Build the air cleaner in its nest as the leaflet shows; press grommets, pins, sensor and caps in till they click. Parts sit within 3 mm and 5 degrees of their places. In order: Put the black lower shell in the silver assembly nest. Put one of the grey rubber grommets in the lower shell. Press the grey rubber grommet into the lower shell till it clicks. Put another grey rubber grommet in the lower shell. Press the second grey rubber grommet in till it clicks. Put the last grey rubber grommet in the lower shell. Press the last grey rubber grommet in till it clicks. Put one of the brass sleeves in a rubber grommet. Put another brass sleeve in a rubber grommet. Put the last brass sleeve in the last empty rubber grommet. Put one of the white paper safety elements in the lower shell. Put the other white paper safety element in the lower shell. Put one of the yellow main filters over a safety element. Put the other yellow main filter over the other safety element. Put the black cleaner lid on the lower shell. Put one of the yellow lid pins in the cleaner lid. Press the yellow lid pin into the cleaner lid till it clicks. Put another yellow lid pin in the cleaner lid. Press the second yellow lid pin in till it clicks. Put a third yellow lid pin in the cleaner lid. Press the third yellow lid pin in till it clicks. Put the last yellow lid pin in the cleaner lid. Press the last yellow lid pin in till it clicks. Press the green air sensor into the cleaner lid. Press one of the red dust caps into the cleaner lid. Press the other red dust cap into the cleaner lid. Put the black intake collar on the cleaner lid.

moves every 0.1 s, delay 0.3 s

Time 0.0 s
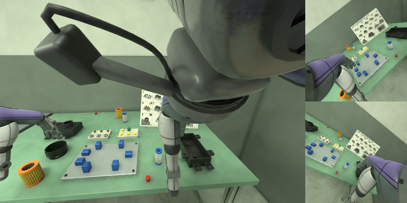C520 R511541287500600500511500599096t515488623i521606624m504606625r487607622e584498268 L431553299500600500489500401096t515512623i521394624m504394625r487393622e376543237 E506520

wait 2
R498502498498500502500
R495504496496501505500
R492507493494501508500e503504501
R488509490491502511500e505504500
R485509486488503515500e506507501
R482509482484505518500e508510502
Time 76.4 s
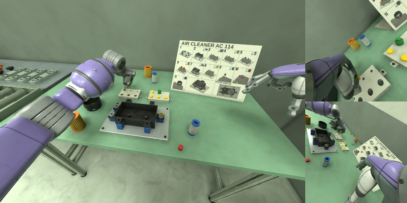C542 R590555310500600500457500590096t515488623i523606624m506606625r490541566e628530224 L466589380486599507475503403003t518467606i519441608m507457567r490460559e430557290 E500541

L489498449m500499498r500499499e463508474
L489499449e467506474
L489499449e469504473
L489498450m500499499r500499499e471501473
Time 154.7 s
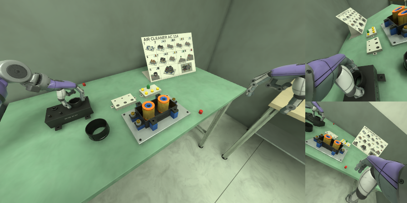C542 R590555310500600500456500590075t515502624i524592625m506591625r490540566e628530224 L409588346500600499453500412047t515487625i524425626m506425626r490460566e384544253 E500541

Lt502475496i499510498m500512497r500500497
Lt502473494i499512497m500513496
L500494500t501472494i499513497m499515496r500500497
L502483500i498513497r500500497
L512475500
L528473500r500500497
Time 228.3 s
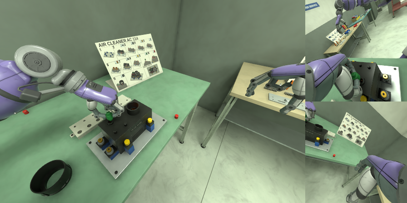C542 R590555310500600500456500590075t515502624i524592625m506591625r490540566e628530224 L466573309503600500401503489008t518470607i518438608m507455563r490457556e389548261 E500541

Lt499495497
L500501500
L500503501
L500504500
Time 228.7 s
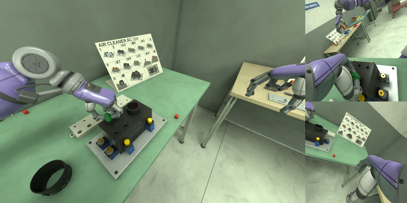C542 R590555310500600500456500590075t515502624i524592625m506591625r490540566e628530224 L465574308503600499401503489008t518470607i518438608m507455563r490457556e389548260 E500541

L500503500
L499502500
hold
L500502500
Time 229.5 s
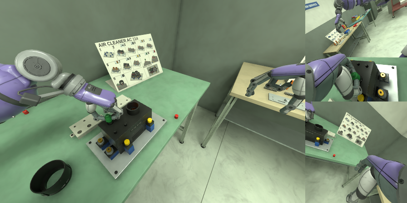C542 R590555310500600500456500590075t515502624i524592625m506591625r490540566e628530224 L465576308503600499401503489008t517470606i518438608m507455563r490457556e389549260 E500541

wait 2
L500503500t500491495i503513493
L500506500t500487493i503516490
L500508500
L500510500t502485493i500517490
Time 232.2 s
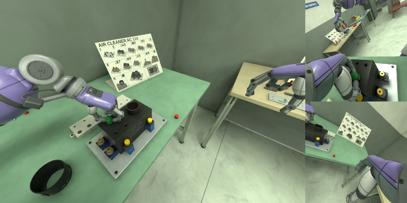C542 R590555310500600500456500590075t515502624i524592625m506591625r490540566e628530224 L465578308503600499401503489011t514472606i519435608m507455563r490457556e388549259 E500541

Li499499500m499500506r500501505
Lm499501505r500500504
Lt501500500
Li500501500m500500502r500500502
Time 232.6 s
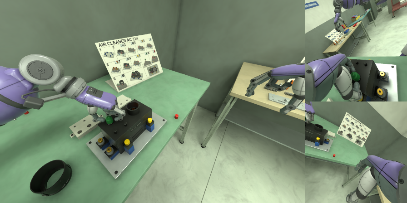C542 R590555310500600500456500590075t515502624i524592625m506591625r490540566e628530224 L465578308503600499401503489019t515477606i517429607m507456569r490460562e388549259 E500541

hold
hold
L500490500t500498500i500501500
L500479500t500496499i500504499m500500499r500500498
L499471501500497500500t501494498i501506498m500500497r500500497
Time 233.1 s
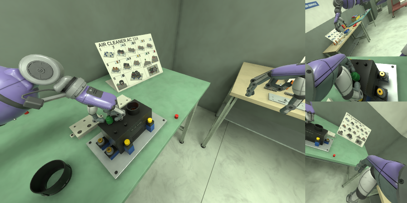C542 R590555310500600500456500590075t515502624i524592625m506591625r490540566e628530224 L465578308503600499401503489019t517477607i517430608m506456574r490460566e388549259 E500541

L497468501500493500500t500501500i500499500m500500501r500500501
L491467502500488500500t500502501r500500502
L483467504500484500500i499497501m500500502
L472477507500482500500
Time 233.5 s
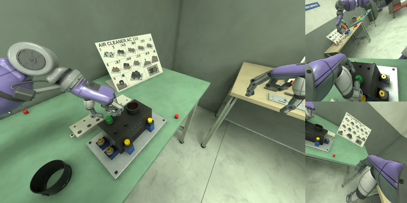C542 R590555310500600500456500590075t515502624i524592625m506591625r490540566e628530224 L465569308503600499401503486012t517473605i518434606m506456572r490460564e388545261 E500541

L461488511500481500500
L455500512500482500500e485490470
L453507513500482500500e486492469
L453510513500482500500e489493471
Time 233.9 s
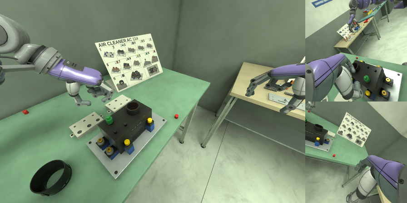C542 R590555310500600500456500590075t515502624i524592625m506591625r490540566e628530224 L455557311503600500407503462017t517475607i517431607m506457574r490460566e384540254 E500541

L452510513500482501500
L452510513500482501500
L454510512500482501500
L454510513501482501500
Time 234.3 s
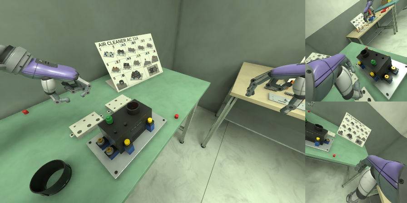C542 R590555310500600500456500590075t515502624i524592625m506591625r490540566e628530224 L435560316503600501421503439017t517475607i517431607m506457574r490460566e379536241 E500541

L454510513501482500500
L453510513500482500500
L454510512500482501500
L453510512500482501500
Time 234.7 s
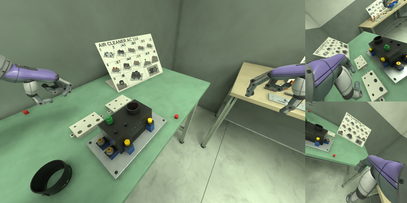C542 R590555310500600500456500590075t515502624i524592625m506591625r490540566e628530224 L415564322502600502440503420017t517475607i517431607m506457574r490460566e377535234 E500541

L453510512500482501500
L453509513501482501500
L453510513501481501500
L455510513500482501500
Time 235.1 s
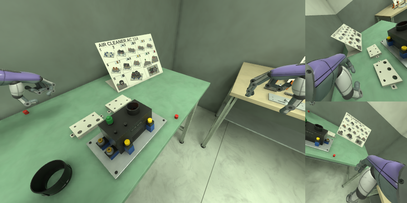C542 R590555310500600500456500590075t515502624i524592625m506591625r490540566e628530224 L394569327502600502464502407017t517475607i517431607m506457574r490460566e377534233 E500541

L454510513500482501500
L454509514501481501500
L454510514501481501500e504504517
L454511513500482501500
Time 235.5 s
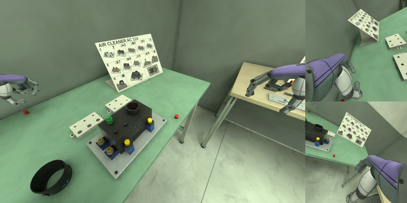C542 R590555310500600500456500590075t515502624i524592625m506591625r490540566e628530224 L374573333501600502491502400017t517475607i517431607m506457574r490460566e377537236 E500541

L453513514500482501500
L458522513500482501500
L465529511501482501500
L476536507501483501500
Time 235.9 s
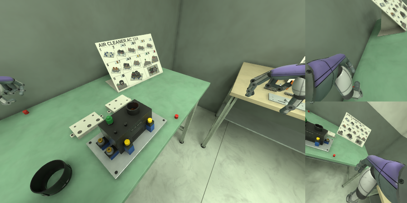C542 R590555310500600500456500590075t515502624i524592625m506591625r490540566e628530224 L353577338500600502518502402017t517475607i517431607m506457574r490460566e380539246 E500541

L486540505500484501500
L493535504500488501500
L498527502500492501500
L500514501
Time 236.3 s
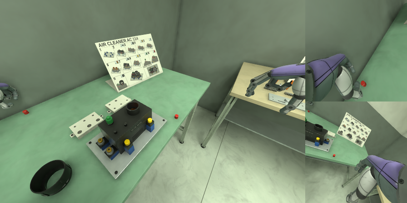C542 R590555310500600500456500590075t515502624i524592625m506591625r490540566e628530224 L340591342500600502543502410017t517475607i517431607m506457574r490460566e384545254 E500541

L500505501
hold
L500501500i500498501
hold
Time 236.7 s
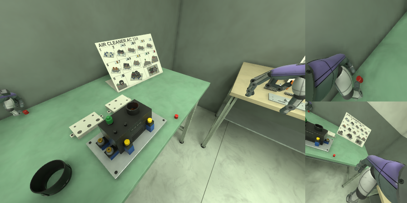C542 R590555310500600500456500590075t515502624i524592625m506591625r490540566e628530224 L338600343499600503552503415016t517475607i517432607m506457574r490460566e385547255 E500541

hold
hold
L501507501
L501513502
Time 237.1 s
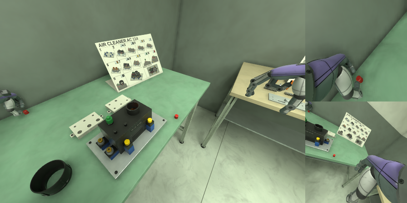C542 R590555310500600500456500590075t515502624i524592625m506591625r490540566e628530224 L338600343498600503552503415017t517475607i517431608m506457574r490460566e385547254 E500541

L501515502499499500500i499499500
L500512501i499498499
L500508501
hold
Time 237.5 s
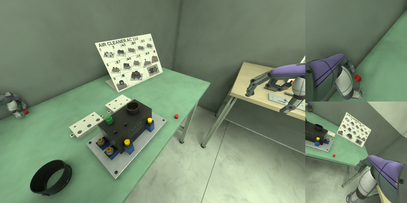C542 R590555310500600500456500590075t515502624i524592625m506591625r490540566e628530224 L339604343498600503552503415016t517475607i517431608m506457574r490460566e386549255 E500541

hold
Lt501497500i500501501
Lt501495500i501504501
hold
L500501500i500505500
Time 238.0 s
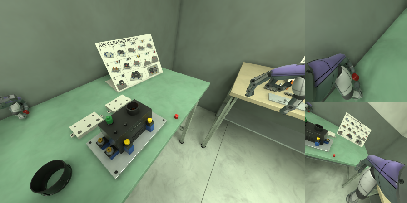C542 R590555310500600500456500590075t515502624i524592625m506591625r490540566e628530224 L339606343497600503552504415016t517475607i517431607m506457574r490460566e386550255 E500541

L501500500500500499500t500498500i500506500
hold
Lt500498500i501506500
L500500500t500499499i500501499
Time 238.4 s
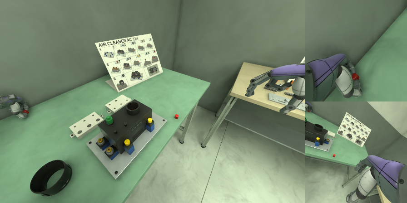C542 R590555310500600500456500590075t515502624i524592625m506591625r490540566e628530224 L338606343498600502553503415009t518470607i518436608m506457574r490460566e387550256 E500541

Li501503498m500500499r500500499
Lt500496498i501505497m500500497r500500497
L500498500t500494497i501507496
L501488500500503500500i501506497m500500497r500500497
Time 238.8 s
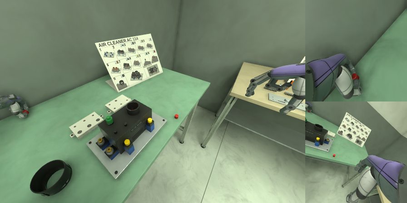C542 R590555310500600500456500590075t515502624i524592625m506591625r490540566e628530224 L339606343499600502553503415006t518470607i518439608m506457574r490460566e387550256 E500541

L502476499500507500500t500494498i501508497m500500497r500500497
L508466497500512500500t500495498i501507497m500500497
L516462495500516500500t500498499i501505498m500500497r500500497
L526465491500517500500m500500497r500500497e486483476
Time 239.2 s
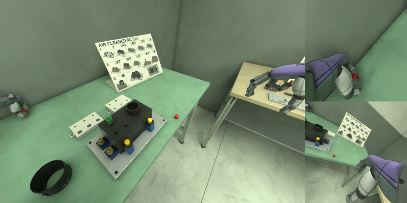C542 R590555310500600500456500590075t515502624i524592625m506591625r490540566e628530224 L339603343499600502550503413005t518468606i518440608m506457570r490460563e386548255 E500541

L535472488500517499500t500497498m500500497r500499497
L541481485500518499500i501506497m500500497
L544488485499518499500t500496498i501507497m500499498r500499498
L547490484499518499500t500495497i501508496m500499498r500499498
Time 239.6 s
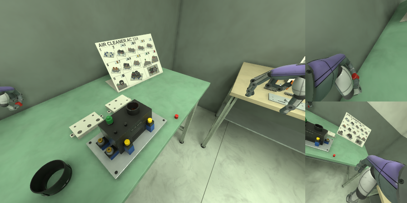C542 R590555310500600500456500590075t515502624i524592625m506591625r490540566e628530224 L348588340498600503529503404005t518468606i518440608m506457567r490460559e380541244 E500541

L547491484500518499500
L547491484500518499500m500499499r500499499
L546491484499518499500
L545491485499518499500
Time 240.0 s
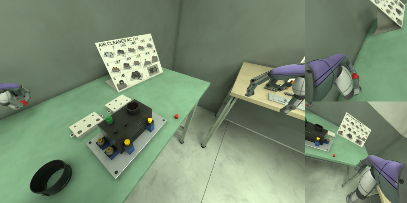C542 R590555310500600500456500590075t515502624i524592625m506591625r490540566e628530224 L366582334499600503503503400005t518468606i518440608m506456564r490458556e377536234 E500541

L546491485500518499500
L546491485500518499500
L546491485499519499500
L546491485499519499500
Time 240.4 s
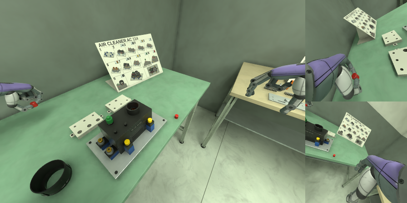C542 R590555310500600500456500590075t515502624i524592625m506591625r490540566e628530224 L386577327499600503477503403005t518468606i518440608m506455563r490457556e376533228 E500541

L546491485500518499500
L546491484499518499500
L546491485499518499500
L545490485500518499500
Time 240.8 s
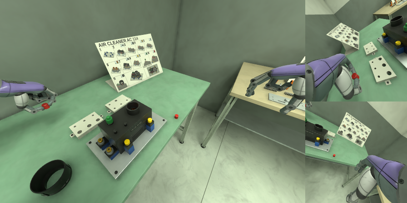C542 R590555310500600500456500590075t515502624i524592625m506591625r490540566e628530224 L406573320500600503451503413005t518468606i518440608m506455563r490457556e376532227 E500541

L545491485500517499500
L545491485499517499500t499496498
L545491485499518499500i501507496e504508522
L546490485500518500500t499497499i501506497e506507525
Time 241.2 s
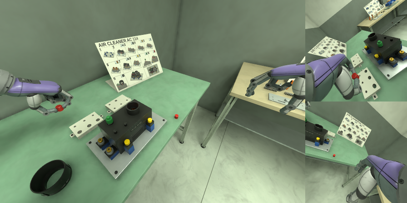C542 R590555310500600500456500590075t515502624i524592625m506591625r490540566e628530224 L426569313501600503430503429005t518468606i518440608m506455563r490457556e376534231 E500541

L546490485500518500500t499498498e508509529
L545491485500518499500t499499499i501505498m500500501r500500501e511510532
L545492485500518499500m500501502r500500502e514510535
L544496486499518500500e515510535
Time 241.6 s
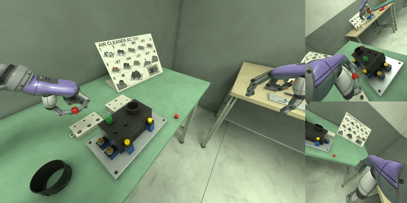C542 R590555310500600500456500590075t515502624i524592625m506591625r490540566e628530224 L445565307502600502414502450005t518468606i518440608m506455563r490457556e379538242 E500541

L542503486499518500500
L531515490500516499500m500500501r500501501
L521526493500515499500
L511527496500512500500
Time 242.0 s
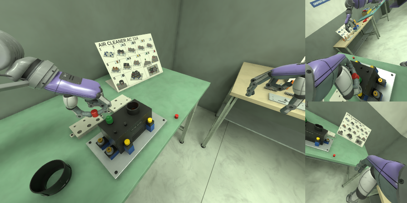C542 R590555310500600500456500590075t515502624i524592625m506591625r490540566e628530224 L465563300502600501403502475005t518468606i518440608m506456565r490457557e386542257 E500541

L504521499500508500500
L501512499500504499500
hold
L499500500500500500500
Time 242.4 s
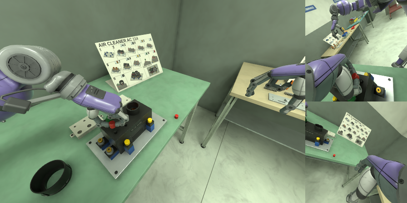C542 R590555310500600500456500590075t515502624i524592625m506591625r490540566e628530224 L473572297502600500400502495005t518468606i518440608m506456565r490458558e389548261 E500541

hold
hold
hold
hold
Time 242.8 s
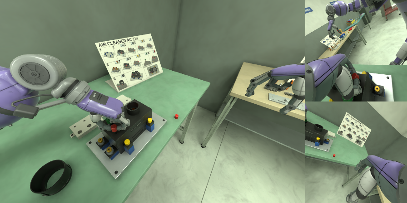C542 R590555310500600500456500590075t515502624i524592625m506591625r490540566e628530224 L473575297503600500400503497005t518468606i518440608m506456565r490458558e389549260 E500541

L500501500
L499503501
L499504501
L499504500
L500504500
L500503500
L500502500
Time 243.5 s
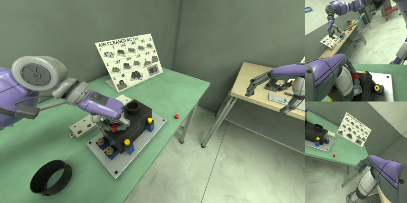C542 R590555310500600500456500590075t515502624i524592625m506591625r490540566e628530224 L473576297503600500400503497005t518468606i518440608m506456565r490458558e389549260 E500541

L499501500
L500501500
L501501500
L501501500
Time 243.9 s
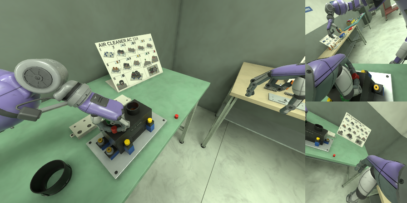C542 R590555310500600500456500590075t515502624i524592625m506591625r490540566e628530224 L472577297503600500400503497005t518468606i518440608m506456565r490458558e389549259 E500541

L500501500
hold
hold
hold
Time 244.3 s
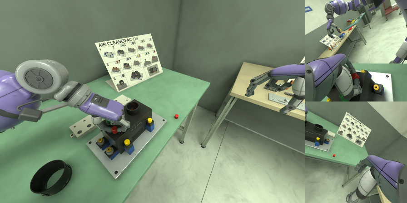C542 R590555310500600500456500590075t515502624i524592625m506591625r490540566e628530224 L473577297503600500400503497005t518468606i518440608m506456565r490458558e389550259 E500541

L500503500t500497499i501506497
L500506500m500500499r500499499
L500507500m500500498r500499498
L500507500t500497498
L500508500t500496498i501507497m500499498
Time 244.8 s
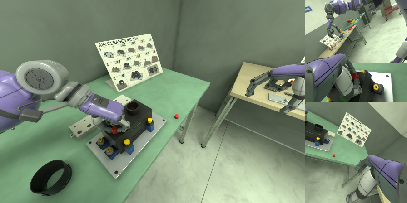C542 R590555310500600500456500590075t515502624i524592625m506591625r490540566e628530224 L472578297503600500400503497005t518468607i518440608m506456565r490458558e389550259 E500541

L500509500t500495498i501508496
Lt500494498i502509496
Lt500493497i502510495
L500505500t500491496i502511495
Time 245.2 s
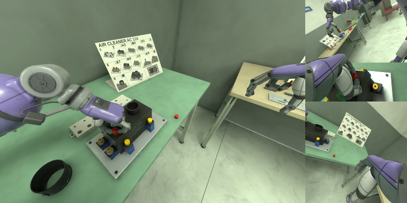C542 R590555310500600500456500590075t515502624i524592625m506591625r490540566e628530224 L473580298503600500400503497005t518468606i518440608m506455563r490457556e388551259 E500541

L500502500t500490496i502512495
L500500500
L500498500r500499499
hold
Lt501492496i502510494
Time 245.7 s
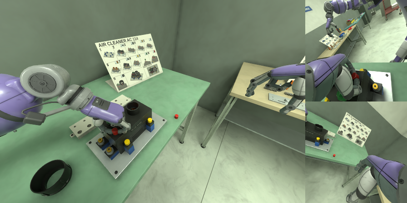C542 R590555310500600500456500590075t515502624i524592625m506591625r490540566e628530224 L473580297503600500400503497005t518468606i518440608m506455563r490457556e389550259 E500541

Lt500495497i501507496
Lt500497498i501506497
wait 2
Lt500498499i500503498
Lt499500500i499500500
Lt500501500i500499500
Lt500502500i500498500
Lt500503501i500498500
Lt500503501i500497500
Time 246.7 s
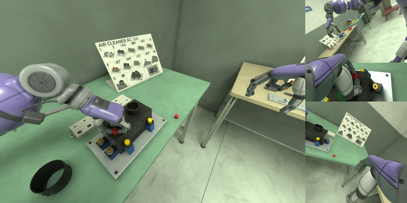C542 R590555310500600500456500590075t515502624i524592625m506591625r490540566e628530224 L472579297503600500400503497007t518469607i518439609m506455563r490456555e389550259 E500541

Lt499506499i499493499m500501504r500502504
Lt499503499i499494499m500502507r500501505
Li499497499m500502507r500501505
Lm500500506r500501505
Lm500500505r500501505
Lr500501504
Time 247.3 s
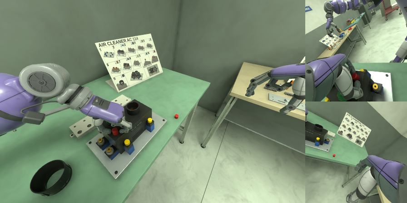C542 R590555310500600500456500590075t515502624i524592625m506591625r490540566e628530224 L473579297503600500400503497015t518475606i517432608m506456568r490458559e389550259 E500541

hold
Lr500501501
hold
Le498493500
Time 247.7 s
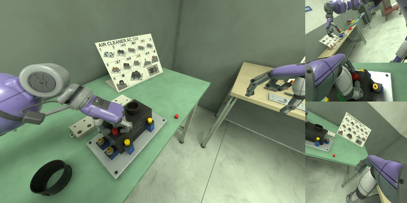C542 R590555310500600500456500590075t515502624i524592625m506591625r490540566e628530224 L473579297503600500400503497015t517474607i517432608m506457574r490459565e389550259 E500541

Le497486500
Le495480499
Le496480499
Le497483499
Le497482499
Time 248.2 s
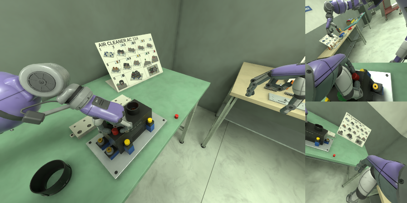C542 R590555310500600500456500590075t515502624i524592625m506591625r490540566e628530224 L473579297503600500400503497015t517474607i517432608m506457574r490460566e387545259 E500541

Le497482499
Le499484500
hold
hold
